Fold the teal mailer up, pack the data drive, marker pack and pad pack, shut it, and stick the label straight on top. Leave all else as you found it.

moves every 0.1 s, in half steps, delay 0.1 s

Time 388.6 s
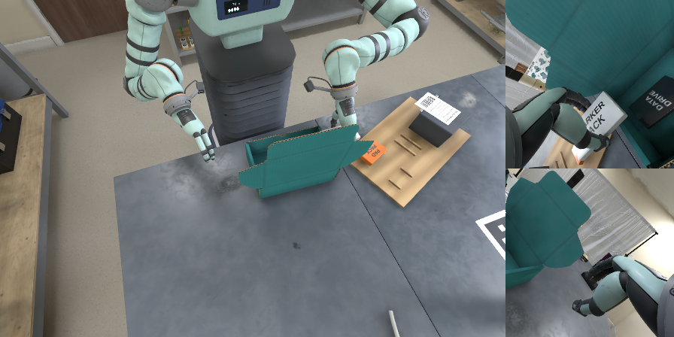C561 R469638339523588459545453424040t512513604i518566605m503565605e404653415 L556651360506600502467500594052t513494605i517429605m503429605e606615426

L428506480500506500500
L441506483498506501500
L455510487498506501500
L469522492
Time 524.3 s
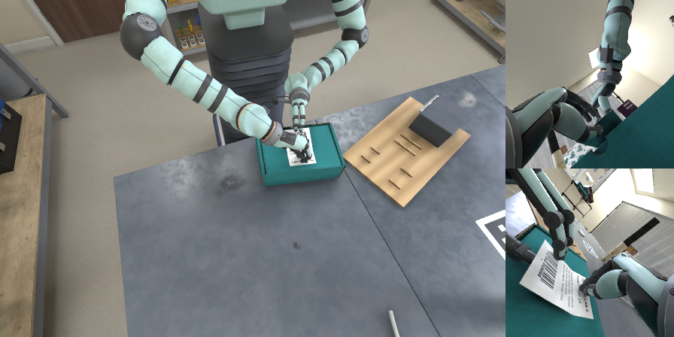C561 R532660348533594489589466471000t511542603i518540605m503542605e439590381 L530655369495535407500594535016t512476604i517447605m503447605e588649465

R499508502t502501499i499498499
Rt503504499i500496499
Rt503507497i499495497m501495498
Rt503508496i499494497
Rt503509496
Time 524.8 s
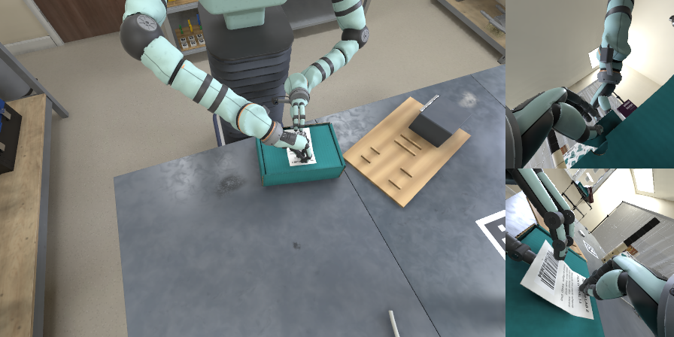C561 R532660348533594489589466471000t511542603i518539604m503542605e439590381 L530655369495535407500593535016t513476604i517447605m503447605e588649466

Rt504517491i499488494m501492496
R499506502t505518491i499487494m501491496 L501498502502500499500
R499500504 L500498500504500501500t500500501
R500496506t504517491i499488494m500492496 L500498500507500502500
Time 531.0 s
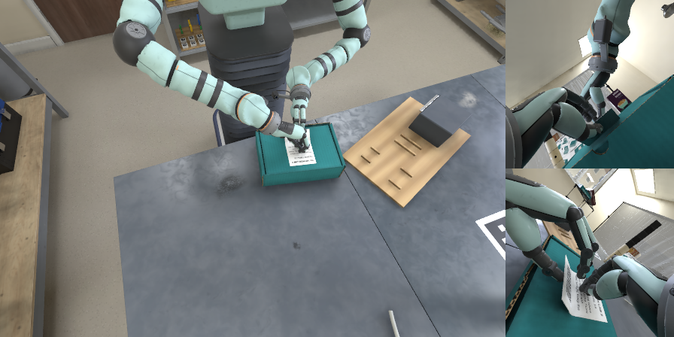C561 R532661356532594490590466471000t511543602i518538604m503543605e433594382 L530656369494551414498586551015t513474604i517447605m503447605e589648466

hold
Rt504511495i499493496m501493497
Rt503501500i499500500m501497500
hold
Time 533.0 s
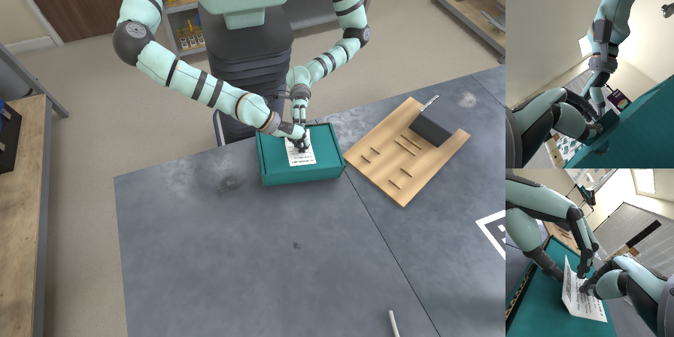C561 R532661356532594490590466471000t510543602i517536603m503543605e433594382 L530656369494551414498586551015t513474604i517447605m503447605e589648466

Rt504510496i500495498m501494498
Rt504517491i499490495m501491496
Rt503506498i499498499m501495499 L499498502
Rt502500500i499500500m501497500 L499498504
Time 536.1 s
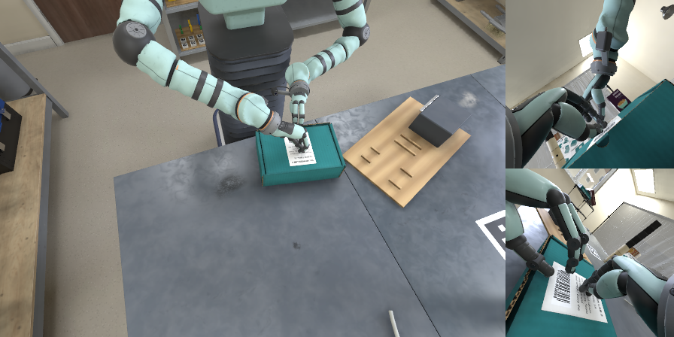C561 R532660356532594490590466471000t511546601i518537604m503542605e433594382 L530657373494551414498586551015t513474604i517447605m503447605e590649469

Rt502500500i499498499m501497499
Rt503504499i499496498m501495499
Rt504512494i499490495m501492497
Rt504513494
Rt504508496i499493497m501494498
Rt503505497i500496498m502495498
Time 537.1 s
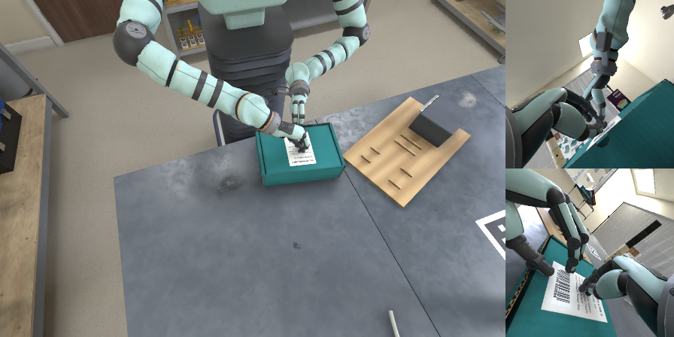C561 R532661356532594490590466471000t512546601i518537603m503542604e433594382 L530657373494551414498586551015t513474604i517447605m503447605e590649469

L502492506e507494496
Rt503511494i498491495m501493497 L504480515
R499504502t504513493i499490495m501492497 L508472521
R499500502 L514468521502502499500
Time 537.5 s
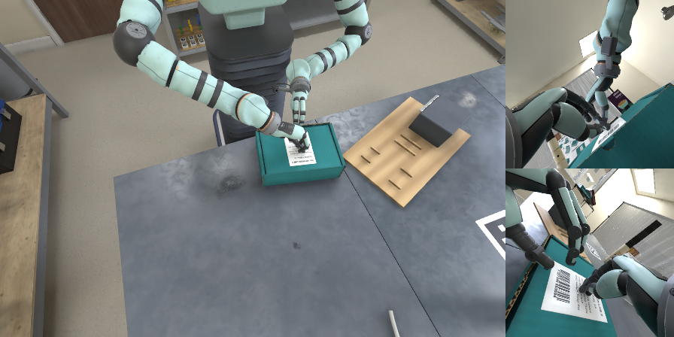C561 R532661356532594490590466471000t512547600i518536603m503542604e433594382 L531654375494551414498586552015t513474604i517447605m503447605e591648469

R499494504 L522468519504504499500
R499492504t503509495i499493496m501494497 L526468518504504499500
R500490506t503506497i500495498m501495497 L528466519504504499500
R497490513t503507497m500494497 L531464523505506497500e544462511
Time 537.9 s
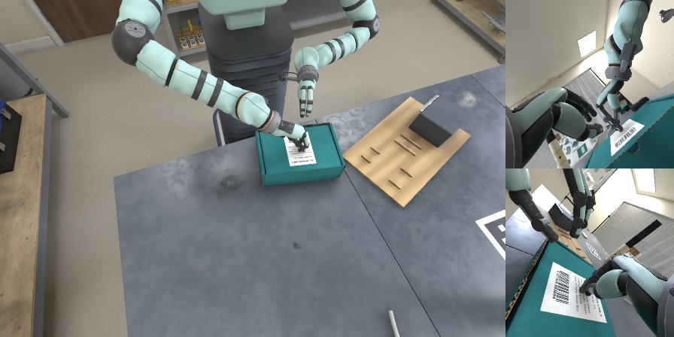C561 R532660357532594490590467471000t512547601i517535603m504541605e433593382 L536647379492554416500584554015t513474604i517447605m503447605e598645473

R496492516t501497502i499502501m500498500 L532464527505506497500
R496494518t501496502 L532466527506504498500
R497494519t501491503i498504501m500501500 L534468526506504498500e546454517
R497496521m500501500 L536470526503506497500
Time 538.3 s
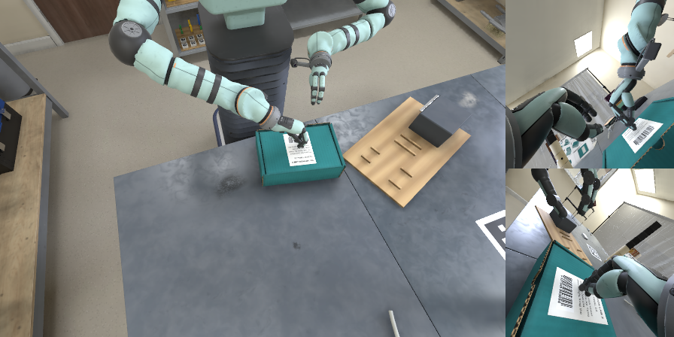C561 R531659360532594490590467471000t512545602i518539605m503541605e431593382 L543640385489558419504581558015t513474604i517447605m503447605e607636477

R497498519t501492503 L537472523503504497500
R496500522t502498501i499499499m501499499 L537472521504504499500
R496500522t502499501i499498499 L536474519504504499500
R496502518t502498501 L538476517504504499500e532438520
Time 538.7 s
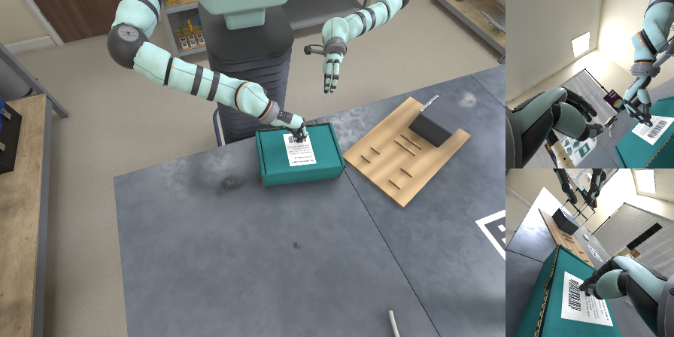C561 R531659364532594490590467471000t511544602i518539604m503541605e429595382 L552634390487561422508579560015t513474604i517447605m503447605e617624482

R497504513t502501500i499496499m500498499 L539478512503504497500
R496504509 L538480510
R498506507 L537482513504502499500
R499508504t502501500m501497499 L533482514504504499500
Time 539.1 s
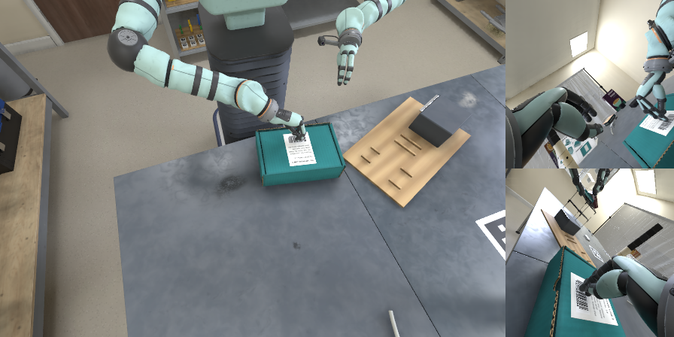C561 R530660366532594490590467471000t511545602i517539604m503541605e428598383 L560631392486563423510578562015t513474604i517447605m503447605e623610488

R499508502t502502499i500496498 L525486510
Ri500495498 L512492505
Rt502504498i499494497m501496498
Rt502506497i498493497
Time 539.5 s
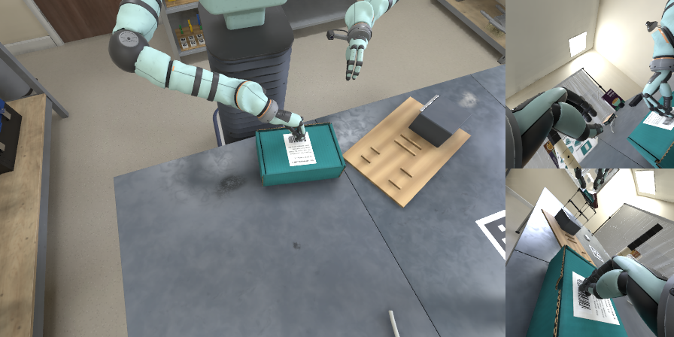C561 R530661367532594490590466471000t512545601i518539604m503541605e428599383 L565628394485564425512577563015t513474604i517447605m503447605e626602492

Ri498494497
Rt503510495i499491495m500494497
Ri499490495
R499508502t504511494i499489495m501493497
hold
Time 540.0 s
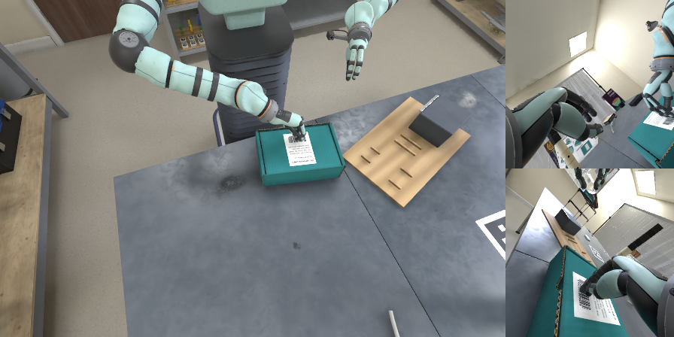C561 R531661367532594490590466471000t511546601i516536603m502541604e428599383 L565628394485564425511577563015t513474604i517447605m503447605e626602492

R496508501t503510495i498492496m502494498
Rt502499501i499499500m501498500
hold
hold
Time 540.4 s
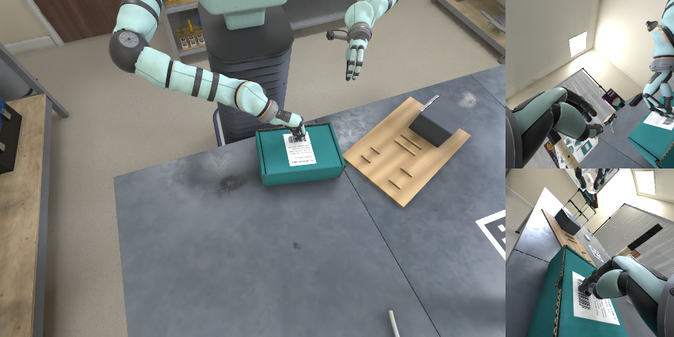C561 R530661367532594490590466471000t512546601i519539604m504541604e428599383 L565628394485564425512577563015t513474604i517447605m503447605e626602492

Rt501498501i499499499m500499500
Rt501497501
hold
Rt501499500i499498499m500498500
Rt502503499i499496498m500497500
Rt502505498i499495497m500497499
hold
Rt502502500i499497499m501498500
Rt502503499i499496498
R497508503t502502500i499497499
Rt501498501i499499499m500499500
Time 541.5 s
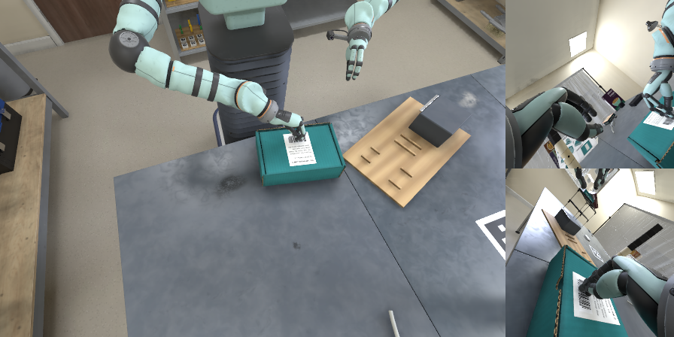C561 R530661367532594490590466471000t512546601i518538604m503541604e428599383 L565628394485564425512577563015t513474604i517447605m503447605e626602492

Rt501497501i499500500m500499500
Rt501495502i499500500m500499501
Rt502498501i499498499m500499500
Rt502502499i499495498m501497500
Rt502505498i499494497m501496499
Rt503508496i499492496m501495498
hold
Rt503511495i498491496m501494498
Rt503512493i497491495m501494497
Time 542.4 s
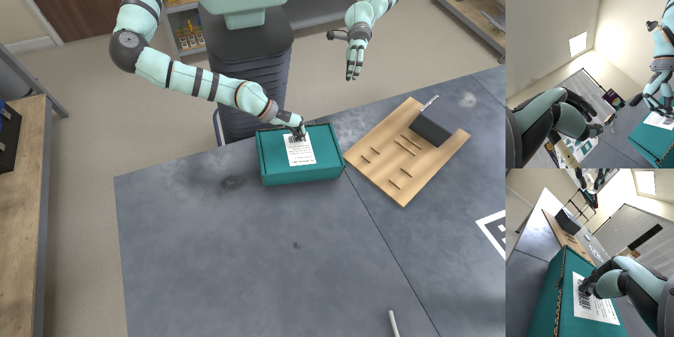C561 R530661367532594489590466471000t513546601i519537603m504541604e428599383 L565628394485564425511577563015t513474604i517447605m503447605e626602492

Rt501499501i498499500m500498501
Rt501498501i499499500
Rt501499500i499498499m499498500
Rt501494502i499501500m500500501 L500498500
hold
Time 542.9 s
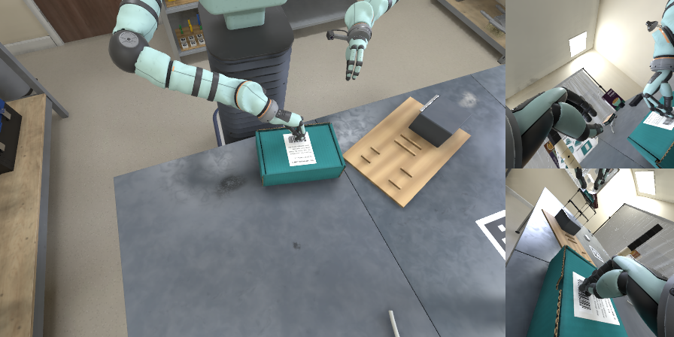C561 R530661367532594489590466471000t512546601i518538604m503541604e428599383 L565628394485564425512577563015t513474604i517447605m503447605e626602492

Rt503513494i498489495m501494498
Rt504514492i498488494m501493497
Rt503511494i498490495m501494497e499518504
Rt501496502i499500500m500499500e491542513
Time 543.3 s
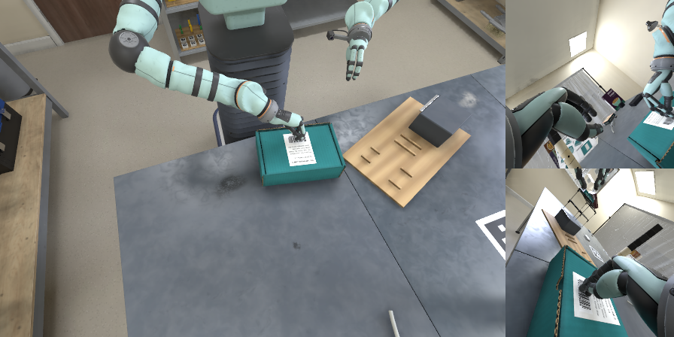C561 R530661367532594489590466471000t512547601i518538604m504540604e428599383 L565628394485564425511577563015t513474604i517447605m503447605e626602492

Rt501499501i499499500m500499500e487562520
Rt501501500i498498499m500498500e487574528
Rt501498501i499498499m500499500e491582536
R499508502t502505498i499493497m500496499e497590542
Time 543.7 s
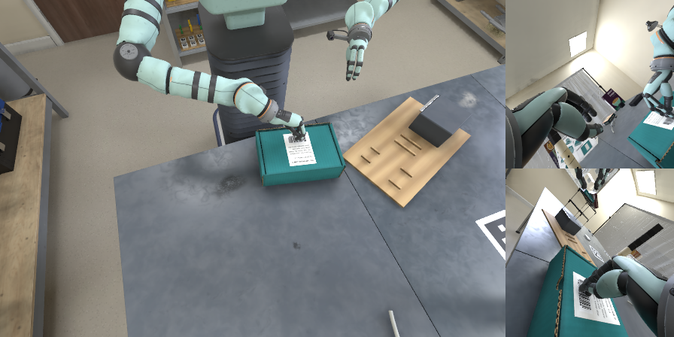C561 R530661367532594490590466471000t512546601i518539604m504540604e425610387 L565628394485564425511577563015t513474604i517447605m503447605e626602492

Rt503508496i499491496m500495498e506594552
R499508502500500500500i499492496e517596562
Rt502494502i500501500m501500501e529596569
Rt502493503e542592578
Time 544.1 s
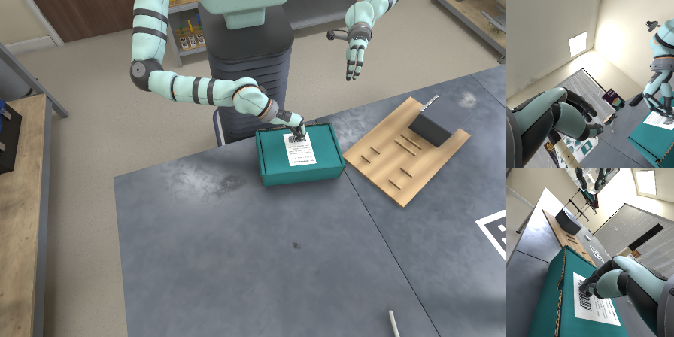C561 R531661367532594490590466471000t511547601i518538604m502540603e425630398 L565628394485564425512577563015t513474604i517447605m503447605e625602492

R498506501t501494502m501501501e555582580 Lt500502500i500498500m500498500
R496492501t500486505i500507503m500509504e541548553 L502496499t500508500i500492500m500492500
R495472503t500465506i502527505m499530506 L508492498t500513500i500487500m500487500
R491458505499502498500t500449503i501545501m498545502 L512490497t500517500i500483500m501484500
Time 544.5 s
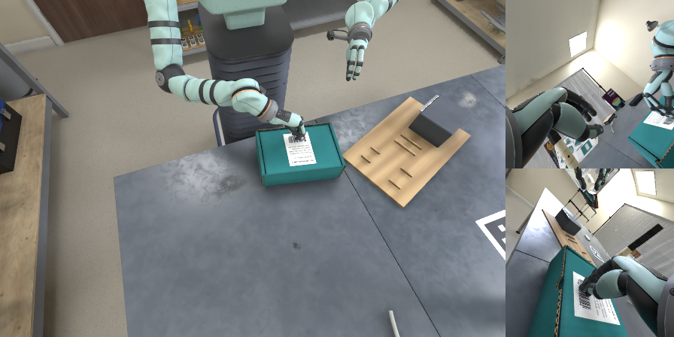C561 R530661367532594490590466471000t512545601i518540604m503541604e434645412 L566628394485564425511577563019t513476605i517445605m503445605e626602492

R485456506499504498500t500451501m499539500 L512490497t500518500i500482500m501482500
R477456508497506497500t501469496i498528495m501521497 L510488497t500519500i500483500m500482500
R472458510496510493500i498513497m502511498 L512488497t500518499i500483499m500482500
R462460512498510492500 L514490496t500514498i500488499m500487500e503478497
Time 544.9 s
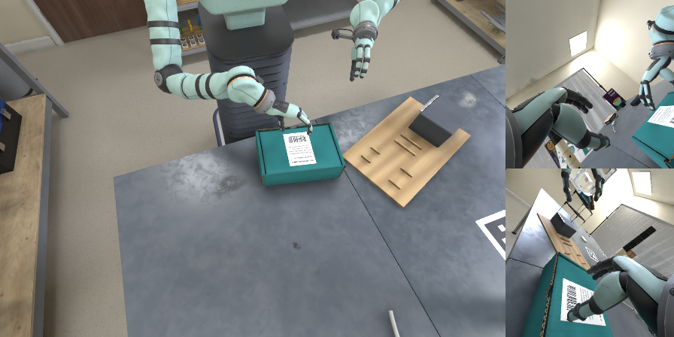C561 R527651368533594488588465469074t512497605i519583606m502583607e432645411 L569627393485564425512577563061t513497605i517423605m504424605e626598493

R454460513496510493500m500504499e470510519 L515490494501500498500i500493499m500492500
R448460514496510493500 L515488494
R442462514496512493500 L515490496
R442462514496512493500 L515488496
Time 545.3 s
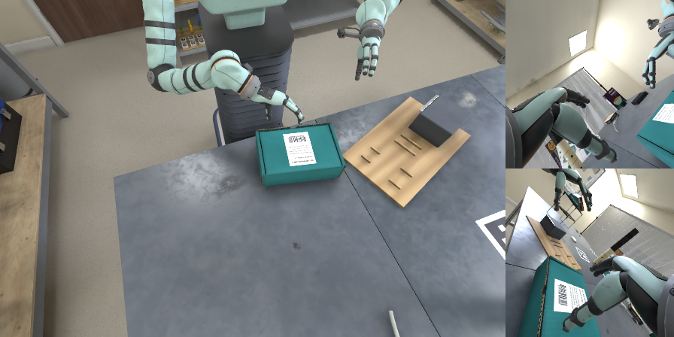C561 R518643370537591482583459463081t513490603i518589604m503589606e425647416 L572625391485565425512576564081t513510603i518411604m503411605e627593493

R442464516496510493500 L514488496
R446466515496510493500 L514490496
R448466514496510493500e469504523 L514490496
R448468514498510494500 L512490497
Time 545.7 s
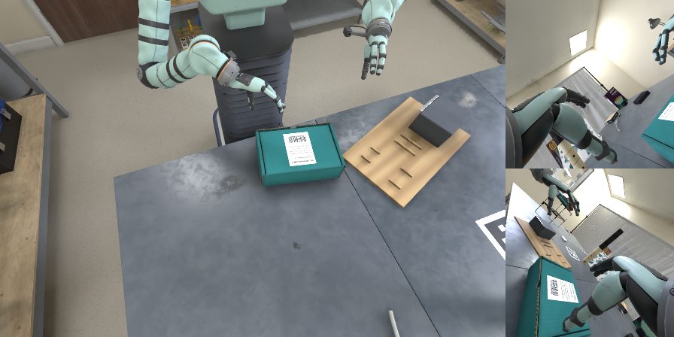C561 R506635373541588476577453457081t513490603i518589604m503590605e416648420 L576623390485565425512576564081t513511603i518411604m503410605e627590494

R446470515498508494500 L510492497
R448472514497508495500 L506494498
R452474513497508495500
R454478513497508495500
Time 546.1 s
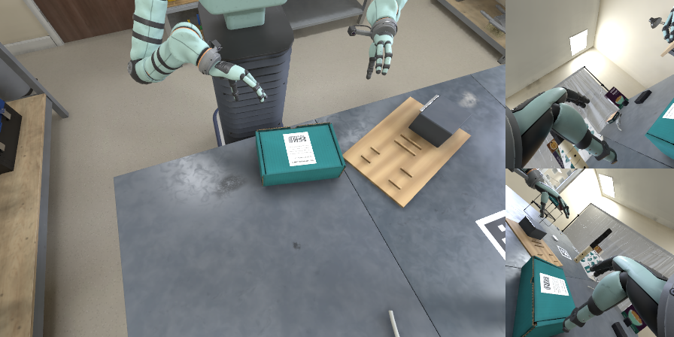C561 R494628376543586471572448453081t513490603i518589604m503590605e407648425 L578622389485565425512576564081t513511603i518411604m503410605e627588494

R456480512497508495500e472500528
R458480511498506494500e481504530
R459480509499506496500e541538545
R472488505e569548541
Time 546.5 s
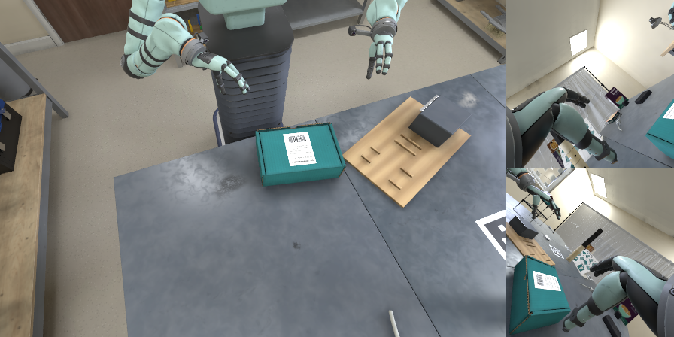C561 R484624378545583467566444450081t513490603i518589604m503590605e401648432 L578622389485565425512576564081t513511603i518411604m503410605e627588494

R490496503500502500500
R498498501 L501498502
hold
hold
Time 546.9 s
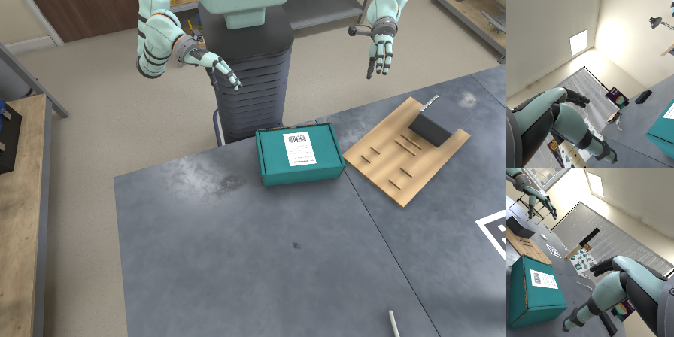C561 R481622378545583466565444449081t513490603i518589604m503590605e409653437 L579622389485565425512576564081t513511603i518411604m503410605e627589494

hold
hold
L497496505
hold
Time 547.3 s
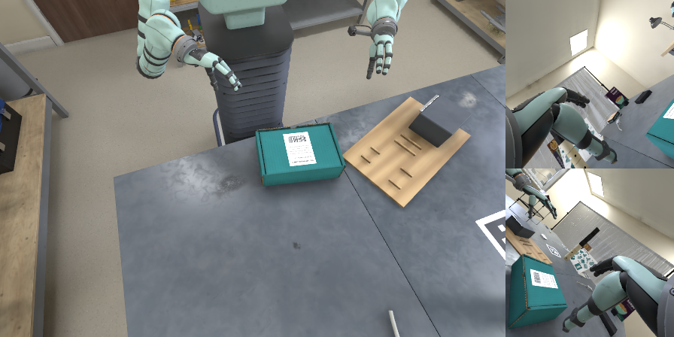C561 R481622378545583466565444449081t513490603i518589604m503590605e409653437 L578622389485565425512576564081t513511603i518411604m503410605e627589494

L499496502
hold
hold
hold
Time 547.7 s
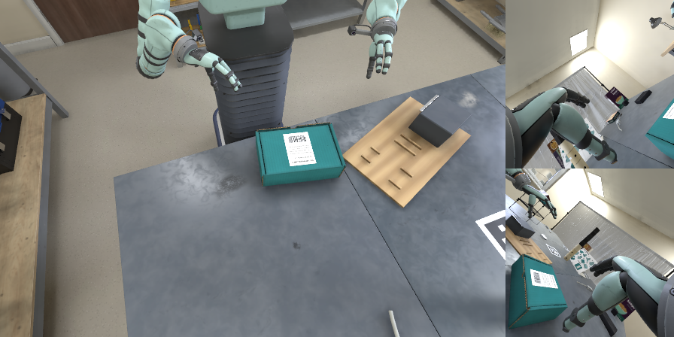C561 R481622378545583466565444449081t513490603i518589604m503590605e409653437 L578622390485565425512576564081t513511603i518411604m503410605e627588494

hold
hold
hold
hold
